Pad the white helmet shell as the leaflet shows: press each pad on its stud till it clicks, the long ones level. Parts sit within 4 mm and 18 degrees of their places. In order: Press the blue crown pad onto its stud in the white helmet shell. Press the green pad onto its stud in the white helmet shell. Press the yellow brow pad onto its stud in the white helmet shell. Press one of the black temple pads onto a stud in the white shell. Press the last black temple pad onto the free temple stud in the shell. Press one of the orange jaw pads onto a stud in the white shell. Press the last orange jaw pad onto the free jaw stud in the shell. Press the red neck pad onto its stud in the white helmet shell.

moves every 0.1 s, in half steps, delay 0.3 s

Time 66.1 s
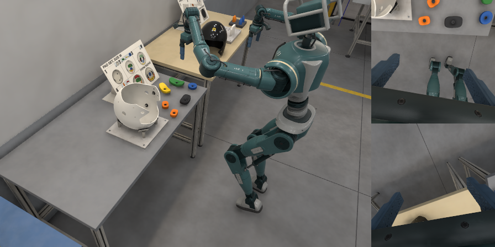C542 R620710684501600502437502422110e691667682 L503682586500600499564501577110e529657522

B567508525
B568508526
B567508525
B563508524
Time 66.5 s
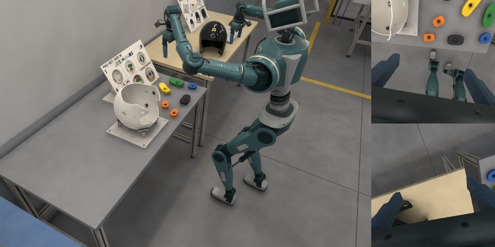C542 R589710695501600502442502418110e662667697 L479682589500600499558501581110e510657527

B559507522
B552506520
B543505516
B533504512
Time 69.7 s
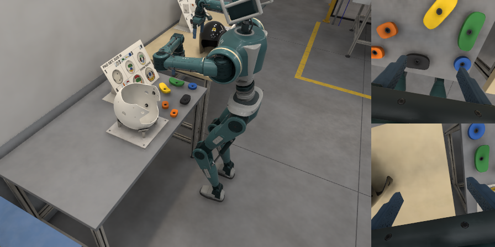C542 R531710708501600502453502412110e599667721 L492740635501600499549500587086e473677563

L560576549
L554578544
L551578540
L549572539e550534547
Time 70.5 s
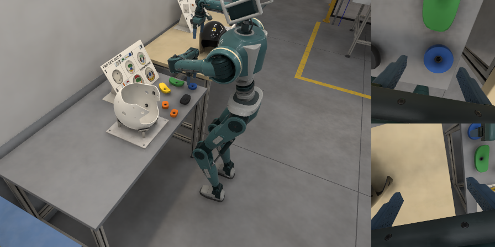C542 R531710708501600502453502412110e599667721 L516772655501600499549501587086e491696587

hold
hold
L501508504
L503520506498500500500
L503526504
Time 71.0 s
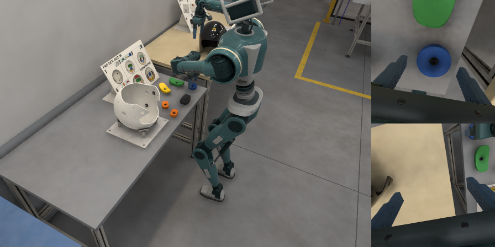C542 R531710708500600502453502412110e599667721 L518777656501600499549500587086e495699590

L500524500
L500516498
hold
hold
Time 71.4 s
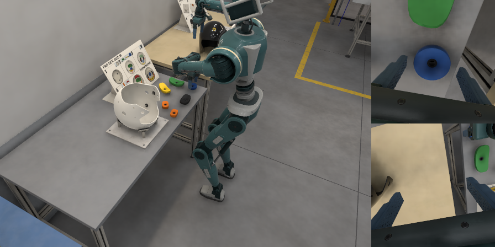C542 R531710708501600502453502412110e599667721 L518780657500600499549501587086e497701591

L500500500500500502460
L500500500500500502460
L500498500500502500460
L500498502500500500460
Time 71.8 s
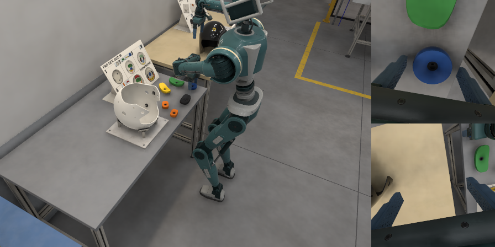C542 R531710708501600502453502412110e599667721 L518782656500600499549501587086e497702591

L498500500500500500460
L500500500500500500490
L500500500500500500490
L500500500500500500490
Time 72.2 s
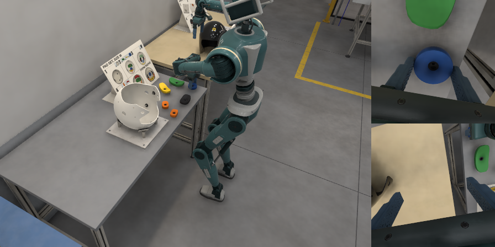C542 R531710708501600502453502412110e599667721 L518782656500600499549501587064e497702591

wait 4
L498464500
L496424501
L491400495e465446493
L490396489500500500500e464442492
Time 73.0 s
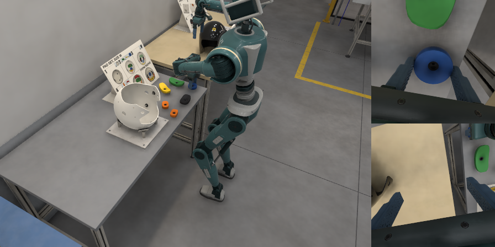C542 R531710708501600502453502412110e599667721 L518781656500600499549501587063e497702591

L487392482e463444484
L484394476e464448477
L477398469e463448471
L472402462500500502500
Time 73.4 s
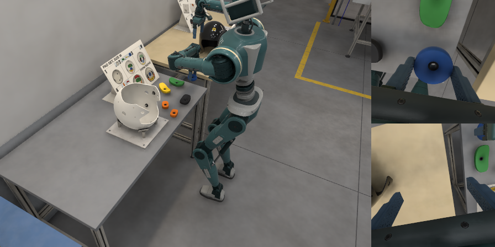C542 R531710708500600502453502412110e599667721 L516760655499600500549501587063e491692589

L466408455
L459412448
L452420441
L449428433498500500500
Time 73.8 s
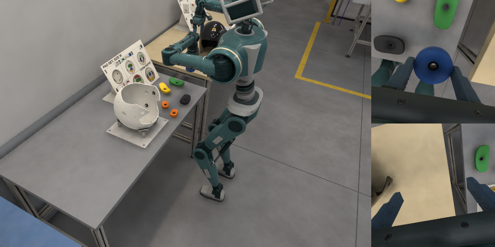C542 R531710708501600502453502412110e599667721 L512741649499600500549500587063e483681583

L444442426
L439450421e470470412
L436458417500500500500
L438462417
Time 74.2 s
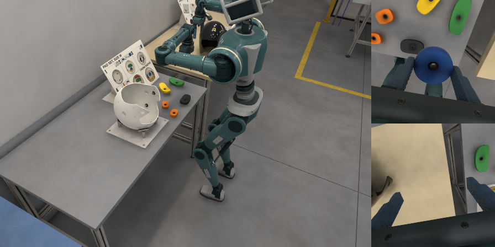C542 R531710708500600502453502412110e599667721 L501722635498600500549501587063e475673570

L438466415498500502500
L438468417
L438472415
L436478415
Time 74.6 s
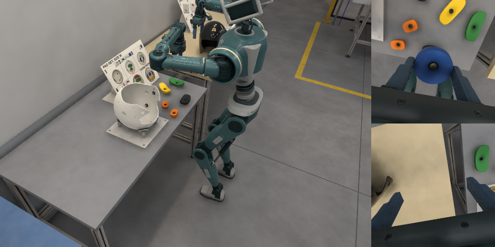C542 R531710708500600502453502412110e599667721 L488713617498600501549500587063e469668550

L433482411500500500500e515492402
L433482411
L435486411500500502500
L435492409
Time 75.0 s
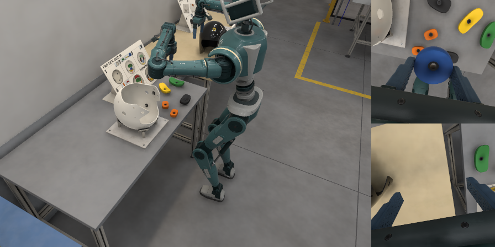C542 R531710708500600502453502412110e599667721 L474708599497600500549501587063e470667530

L433498411
L431500412
L433504411500500502500
L436506413
